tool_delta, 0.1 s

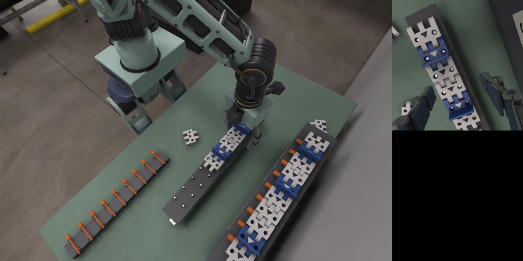R 90 560 281, 1 100 0, 65 0 -76, 76. Base. Camera 708, -7 88 47, 100 8 0

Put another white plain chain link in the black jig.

R562501503500502519500 B500500500
